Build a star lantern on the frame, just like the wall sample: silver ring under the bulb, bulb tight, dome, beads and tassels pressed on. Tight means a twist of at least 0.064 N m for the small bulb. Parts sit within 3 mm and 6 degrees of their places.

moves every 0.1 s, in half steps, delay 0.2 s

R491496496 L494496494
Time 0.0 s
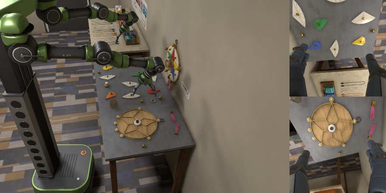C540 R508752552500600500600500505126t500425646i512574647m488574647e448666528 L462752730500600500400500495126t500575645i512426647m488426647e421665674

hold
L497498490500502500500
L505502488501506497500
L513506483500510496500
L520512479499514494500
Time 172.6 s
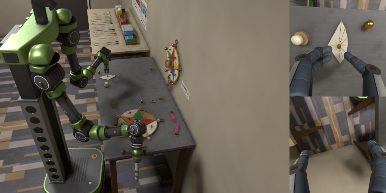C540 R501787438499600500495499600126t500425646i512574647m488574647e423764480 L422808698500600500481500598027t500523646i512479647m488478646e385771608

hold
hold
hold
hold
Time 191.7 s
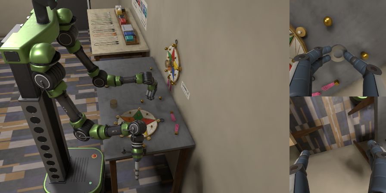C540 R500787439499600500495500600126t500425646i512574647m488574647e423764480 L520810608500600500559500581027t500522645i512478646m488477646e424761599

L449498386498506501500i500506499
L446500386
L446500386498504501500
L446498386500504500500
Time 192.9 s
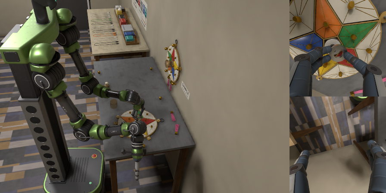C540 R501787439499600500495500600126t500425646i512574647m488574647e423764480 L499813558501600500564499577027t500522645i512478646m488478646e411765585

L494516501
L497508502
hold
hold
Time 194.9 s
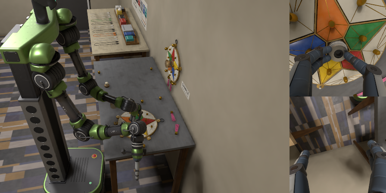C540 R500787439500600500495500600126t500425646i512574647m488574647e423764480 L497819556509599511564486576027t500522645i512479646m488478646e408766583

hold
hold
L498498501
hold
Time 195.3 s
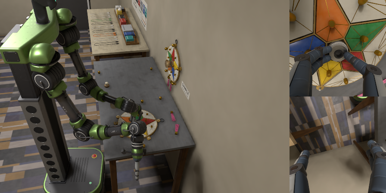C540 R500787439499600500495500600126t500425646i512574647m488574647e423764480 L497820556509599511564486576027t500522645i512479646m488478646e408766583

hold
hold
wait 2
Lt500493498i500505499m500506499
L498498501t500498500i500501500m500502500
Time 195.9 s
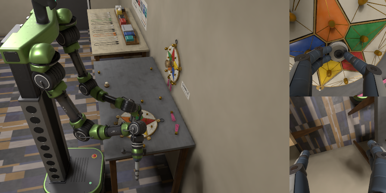C540 R500787439499600500495500600126t500425646i512574647m488574647e423764480 L497820556509599511564486576027t500522645i512479646m488478646e408766583

Lt500501500i500499500m500499500
Lt500502500i500497500m500498500
Lt500504500i500496500m500496500
Lt500505500i500494500m500495500
Lt500509500i500492500m500492500
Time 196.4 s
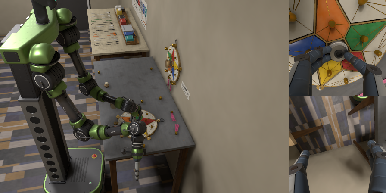C540 R500787439499600500495500600126t500425646i512574647m488574647e423764480 L497819556509599511564486576030t500524645i512477646m488476646e408766583

Li500493500
Li500495500m500495500
hold
L498496501
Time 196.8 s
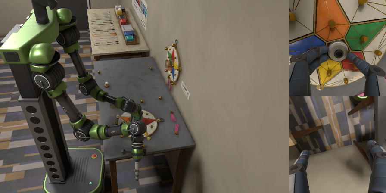C540 R501787439499600500495500600126t500425646i512574647m488574647e423764480 L497819556509599511564486576046t500532645i512469646m488469647e408766583

L498484501
L497470499
L491450505500498500500
L484440516500494500500
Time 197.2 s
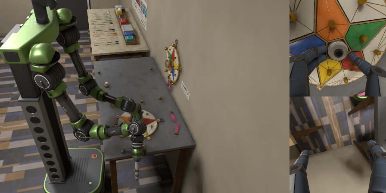C540 R501787439499600500495500600126t500425646i512574647m488574647e423764480 L497817556509599511564486576048t500533645i512468646m488468647e408766583

L468446547498484501500
L451462578498476501500
L437480602497468502500
L435492613497466502500
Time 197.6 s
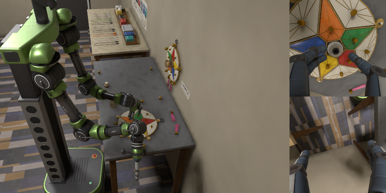C540 R501787439499600500495500600126t500425646i512574647m488574647e423764480 L491808564507599511556487582048t500533645i512468646m488468647e405768586

L435498613497464502500
L435498610498464501500
L432496608498464501500
L429494607498464501500
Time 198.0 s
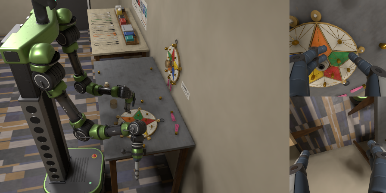C540 R500787439499600500495500600126t500425646i512574647m488574647e423764480 L482808581505599509540489591048t500533645i512468646m488468647e394770595

L428494606497464502500
L431494604497464502500
L432496605497464502500
L433498607498464501500
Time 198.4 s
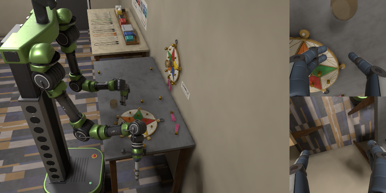C540 R500787439499600500495500600126t500425646i512574647m488574647e423764480 L469807599502600508520492598048t500533645i512468646m488468647e383772600

L432500608498466501500
L431500606498466501500
L432500608498466501500
L433500607498464501500
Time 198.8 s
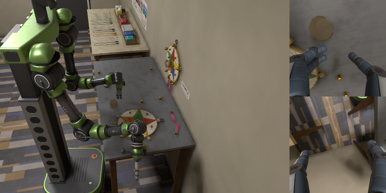C540 R500787439499600500495500600126t500425646i512574647m488574647e423764480 L458807618500600506499494600048t500533645i512468646m488468647e374771601

L432500608498464501500
L428500606497464499500
L428500606499464498500
L430500605499464498500
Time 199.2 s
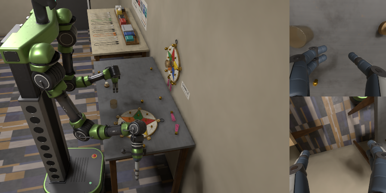C540 R501787439499600500495500600126t500425646i512574647m488574647e423764480 L445807638500600503475497597048t500533645i512468646m488468647e369771597

L431502604500466500500
L436500601500466500500
L445502591500470500500
L455502580500474500500
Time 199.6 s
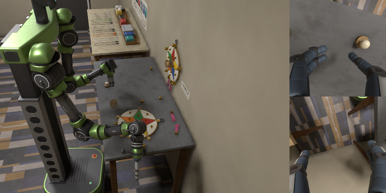C540 R500787439500600500495500600126t500425646i512574647m488574647e423764480 L433807656500600501456499590048t500533645i512468646m488468647e370771594

L463504566500480500500
L471504552500484500500
L478510534500490500500
L486514520500492500500
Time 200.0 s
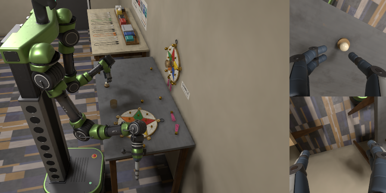C540 R501787439499600500495500600126t500425646i512574647m488574647e423764480 L427807666500600500446500584048t500533645i512468646m488468647e374771594

L492514510
hold
hold
hold
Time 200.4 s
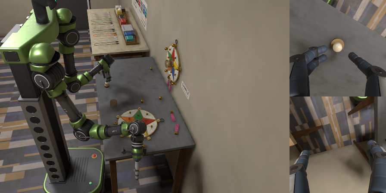C540 R500787439499600500495500600126t500425646i512574647m488574647e423764480 L426810669500600500443500582048t500533645i512468646m488468647e375771595

Lt500501500i500499500
Lt500507502i500494502m500494502
Lt500519504i500481503m500481503
Lt500533502i500467502m500471502
Lt500533499i500466499m500465498
Li500478498m500474497
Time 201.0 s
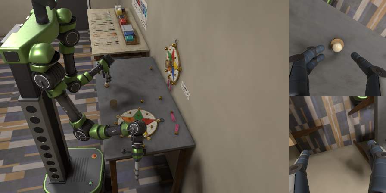C540 R500787439499600500495500600126t500425646i512574647m488574647e423764480 L426810668500600500443500582081t500550649i512452650m488452650e375771595

Lt500513497i500487497
hold
hold
L497500499t500496500i500503500m500504500
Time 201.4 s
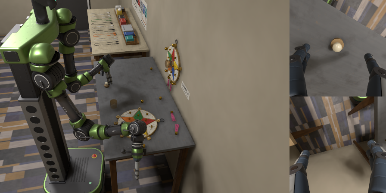C540 R500787439499600500495500600126t500425646i512574647m488574647e423764480 L426810668500600500443500582126t500574646i512428647m488427647e375771595

L497504499t500488500i500511500m500511500
L497508499t500488500i500511500m500511500
L499512498t500489499i500510499m500510499
L499514498500502500500t500489499i500510499m500510499
L500514500t500489500i500510500m500511500
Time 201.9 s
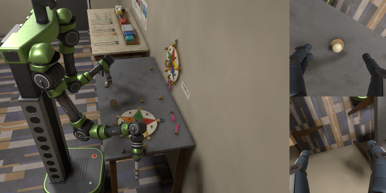C540 R500787439499600500495500600126t500425646i512574647m488574647e423764480 L426810668500600500443500582109t500563646i512437647m488437647e375771595

L498514501t500488500i500511500m500512500
L498514501t500487500i500512500m500512500
L498514501t500488500i500511500m500512500
L498514501t500488500i500512500m500512500
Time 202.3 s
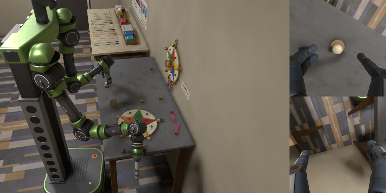C540 R500787439499600500495500600126t500425646i512574647m488574647e423764480 L426813668500600500444500583084t500550645i512449647m488450647e375771594

L497514499t500488500i500512500m500512500
L497514499t500490500i500512500m500512500
L499514498t500495500i500505500m500505500
L500514500t500497500i500505500m500505500
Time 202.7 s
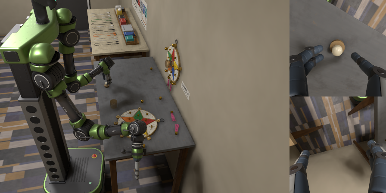C540 R500787439499600500495500600126t500425646i512574647m488574647e423764480 L426816668500600500444500583056t500536645i512463647m488463647e374771594

L498514501t500497500m500502500
L498514501t500498500
L497512499t500496499i500503499m500503499
L498512501t500501500i500501500m500501500
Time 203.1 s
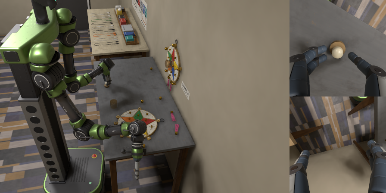C540 R500787439499600500495500600126t500425646i512574647m488574647e423764480 L426818668500600500444500583045t500531646i512469647m488469647e374771594

L498510501t500501500i500501500
hold
hold
hold
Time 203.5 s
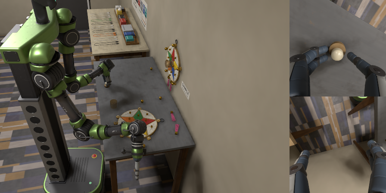C540 R500787439499600500495500600126t500425646i512574647m488574647e423764480 L426820668500600500444500583044t500531645i512470647m488470647e374771594

Lt500497500i500503500m500503500
Lt500495500i500505500m500505500
Li500505500m500505500
Lt500495500i500505500m500505500
Lt500495500i500505500m500505500
Li500505500m500505500
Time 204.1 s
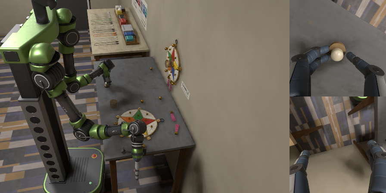C540 R500787439499600500495500600126t500425646i512574647m488574647e423764480 L426820668500600500444500583034t500526645i512475647m488475647e374771594

Lt500495500i500505500m500505500
Lt500495500i500505500m500505500
Li500505500m500505500
Lt500495500i500505500m500505500
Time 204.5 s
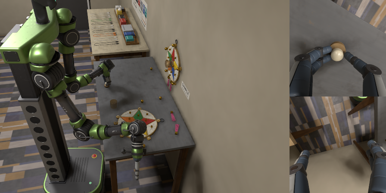C540 R500787439499600500495500600126t500425646i512574647m488574647e423764480 L426820668500600500444500583023t500521645i512480647m488480647e374771594

Lt500499500i500501500m500501500
Lt500495498i500503498m500503498
Lt500492496i500506497m500506497
Lt500490496i500507497m500507497
Li500507498m500507498
